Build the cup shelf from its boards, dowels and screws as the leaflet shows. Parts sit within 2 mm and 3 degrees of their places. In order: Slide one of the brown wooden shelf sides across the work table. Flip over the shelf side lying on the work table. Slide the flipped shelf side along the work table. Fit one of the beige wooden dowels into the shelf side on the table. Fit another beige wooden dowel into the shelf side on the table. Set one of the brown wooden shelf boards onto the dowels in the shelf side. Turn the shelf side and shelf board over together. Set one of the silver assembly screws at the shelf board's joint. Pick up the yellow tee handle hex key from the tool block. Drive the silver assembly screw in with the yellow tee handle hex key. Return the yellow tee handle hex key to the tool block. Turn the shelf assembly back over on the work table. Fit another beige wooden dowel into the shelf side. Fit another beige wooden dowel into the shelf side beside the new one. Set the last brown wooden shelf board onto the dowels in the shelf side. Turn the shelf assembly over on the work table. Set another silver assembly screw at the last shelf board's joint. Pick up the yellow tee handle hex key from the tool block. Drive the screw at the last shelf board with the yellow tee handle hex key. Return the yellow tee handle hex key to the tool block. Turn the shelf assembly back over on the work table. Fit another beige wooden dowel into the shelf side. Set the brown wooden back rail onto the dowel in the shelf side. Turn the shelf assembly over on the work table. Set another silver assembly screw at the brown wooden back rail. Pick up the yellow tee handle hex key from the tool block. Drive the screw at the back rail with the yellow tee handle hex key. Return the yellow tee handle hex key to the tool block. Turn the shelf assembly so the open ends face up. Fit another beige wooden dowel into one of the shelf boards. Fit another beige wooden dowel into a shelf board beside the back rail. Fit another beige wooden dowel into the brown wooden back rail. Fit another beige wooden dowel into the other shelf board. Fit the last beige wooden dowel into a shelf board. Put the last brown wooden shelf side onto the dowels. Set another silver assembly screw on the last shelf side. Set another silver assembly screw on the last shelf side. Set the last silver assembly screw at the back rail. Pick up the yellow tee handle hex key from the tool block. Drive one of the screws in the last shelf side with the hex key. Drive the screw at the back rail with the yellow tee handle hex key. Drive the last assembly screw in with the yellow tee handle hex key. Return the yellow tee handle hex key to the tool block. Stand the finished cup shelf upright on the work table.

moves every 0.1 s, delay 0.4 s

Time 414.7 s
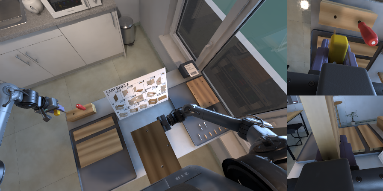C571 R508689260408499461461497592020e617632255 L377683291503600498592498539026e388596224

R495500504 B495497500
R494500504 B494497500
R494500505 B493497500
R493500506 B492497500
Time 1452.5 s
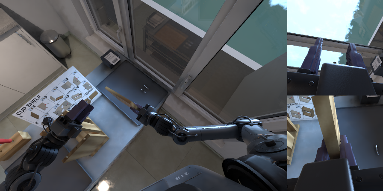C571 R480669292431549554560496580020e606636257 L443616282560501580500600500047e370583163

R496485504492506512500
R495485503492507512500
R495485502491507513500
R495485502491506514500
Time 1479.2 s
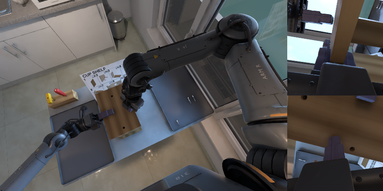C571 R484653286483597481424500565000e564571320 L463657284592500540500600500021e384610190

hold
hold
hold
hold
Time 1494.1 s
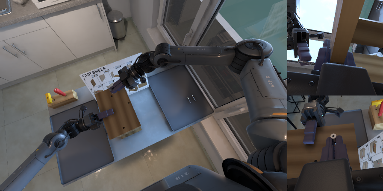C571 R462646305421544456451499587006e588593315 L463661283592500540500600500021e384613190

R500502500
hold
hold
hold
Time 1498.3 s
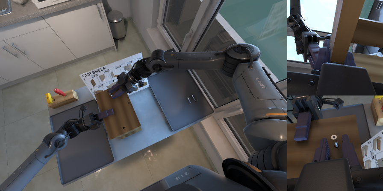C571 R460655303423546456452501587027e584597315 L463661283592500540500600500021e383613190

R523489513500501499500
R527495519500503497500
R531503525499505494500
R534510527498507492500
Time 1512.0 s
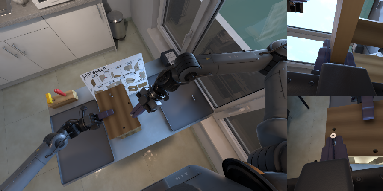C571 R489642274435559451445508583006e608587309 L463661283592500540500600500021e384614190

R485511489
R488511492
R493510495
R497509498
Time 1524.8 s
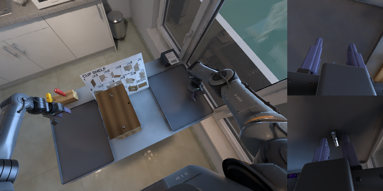C571 R600738328517591462591500540027e584620303 L373706289504600502591496542048e391609224

R500502500
R501502500
Re496503499
R500501500e496503499
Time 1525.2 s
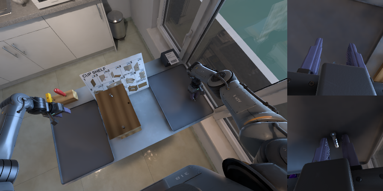C571 R600739327517591462591500540027e583621303 L373706289504600502591496542048e391608224

Re497503500
R500500500
hold
hold
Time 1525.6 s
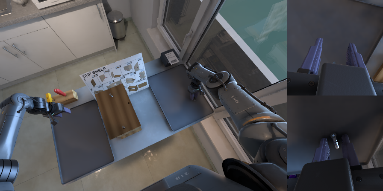C571 R600739327517591461591500540027e582622302 L373706289504600502591496542048e391608224

hold
hold
hold
R500500500500500500494
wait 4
R500500500499500500494
hold
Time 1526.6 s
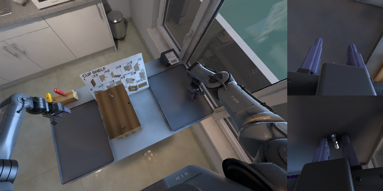C571 R600739327517591462591500540027e582622302 L373706289504600502591496542048e391608224

R499500500500500500495
hold
R500500500500500500497
hold
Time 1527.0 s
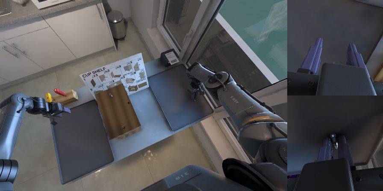C571 R601739327517590461591500540015e580623301 L373706289504600502591496542048e391608224

R500500500500500500497
hold
hold
R501500500500500500504
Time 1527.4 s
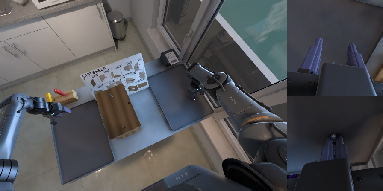C571 R600739327517590461591500540006e580623301 L373706289504600502591496542048e391608224

hold
R500500500
hold
hold
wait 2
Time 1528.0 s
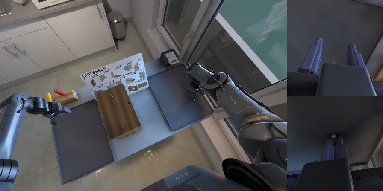C571 R601739327517590461591500540005e580623301 L373706289504600502591496542048e391608224

R501496499
R501491499
R500486501500499501500
R497483500500499503500
R493483497499497506500
R489484495498495510500
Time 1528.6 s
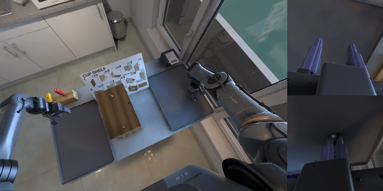C571 R600739327517590461591500541006e582622302 L373706289504600502591496542048e391608224

R483486495499494513500
R479486495500493515500
R476485496500493515500
R475484498501492515500
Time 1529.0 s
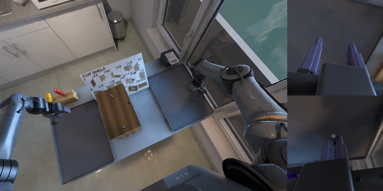C571 R599732327514591461590504543006e594613305 L373706289504600502591496542048e391608224

R475483498502492514500
R475482498502492513500e515485498
R472481500503492513500
R470479501503491514500
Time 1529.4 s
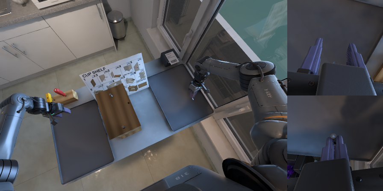C571 R590725325499592461582523552006e605606304 L373706289504600502591496542048e391608224

R470478500503491514500
R470478499504491513500
R469477499505491513500
R469476498505491513500
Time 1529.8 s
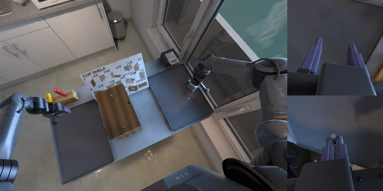C571 R579717324485592464569536563006e613599303 L373706289504600502591496542048e391608224

R470476497505491512500
R470477496505491512500
R468477496505490512500
R466476495505490512500e501492501
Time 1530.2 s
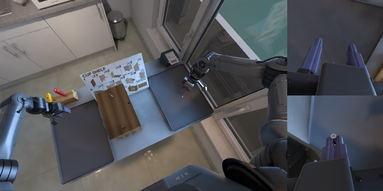C571 R565707324471590467550544575006e618595301 L373706289504600502591496542048e391608224

R464475495506490513500
R465474494506490513500
R466474492505490513500
R466473492506490512500
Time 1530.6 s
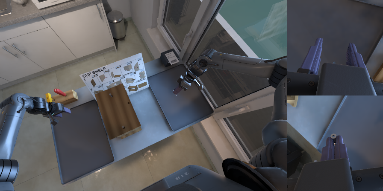C571 R551697322459586469530545584006e621592300 L373706289504600502591496542048e391608224

R467474492506491512500
R468476490505491512500
R468475488505491512500
R467474486505491512500
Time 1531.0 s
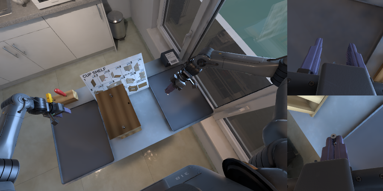C571 R536686319448580469508541591006e621590300 L373707289504600502591496542048e391609224

R467473486505491513500e497498504
R468472485505491513500
R469471485505491513500
R470471484505492514500
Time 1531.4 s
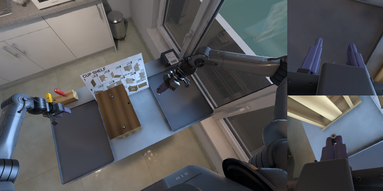C571 R521674315439572467488532594006e620590300 L373707289504600502591496542048e391609224

R471472484504492513500
R473472484504493513500
R473473483504493513500
R472476481503494512500
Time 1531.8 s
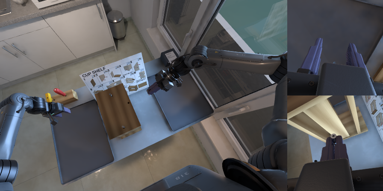C571 R507661308430562464469520593006e619588302 L373705289504600502591496542048e391608224

R474487482502496509500e487505506
R478498486502497505500
R483506490501499502500
R487511493
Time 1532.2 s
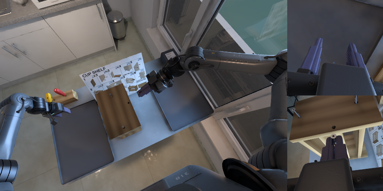C571 R494648301424550459456506590006e616590304 L373705289504600502591496542048e391608224

R493510497
R498507499
R500505500
R500504500
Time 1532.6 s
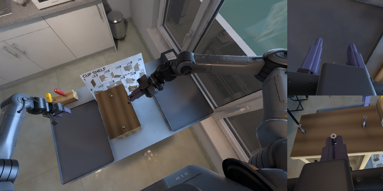C571 R484647294422544456451500587006e610594306 L373706289504600502591496541048e391609224

hold
hold
hold
R500501501
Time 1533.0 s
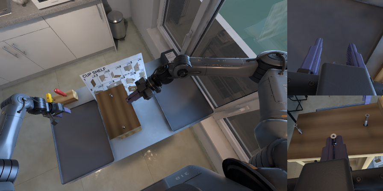C571 R482650294421544457452500588006e608596307 L373706289504600502591496542048e391609224

R501501502501500499500
R501502502
R501502502501500499500
hold
hold
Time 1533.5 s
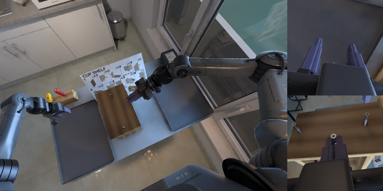C571 R482651294421544457452500588006e608596307 L373706289504600502591496542048e391609224

R500501500
hold
R500502500
R500502500
R500502500
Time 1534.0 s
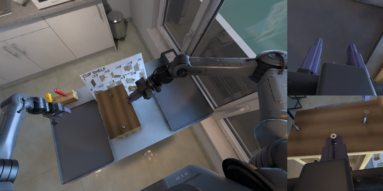C571 R482652294422546457452499588006e608596307 L373706289504600502591496542048e391609224

R500502500
R500502500
R500502500
R500502500
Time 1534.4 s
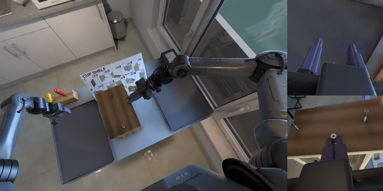C571 R482652295422546457452499588006e607596307 L373706289504600502591496542048e391609224

R500503500
R500503500
R501503501
R501502500
